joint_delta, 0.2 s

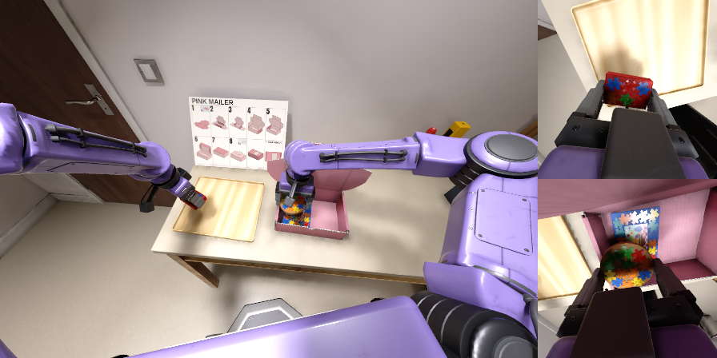R joints 112 46 65 117 -54 -90 112, 435 -149 107, 1 0 -100, -33 -94 -1, 88. L joints 151 3 7 112 11 -35 -30, 501 184 123, 16 -14 -98, -67 -74 0, 74. Torso joints 708. Base. Camera 126 -13 620, 63 -11 -77, -17 -99 0

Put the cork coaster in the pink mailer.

R480534481511459515477490 L530522501546480504467490 B500500500
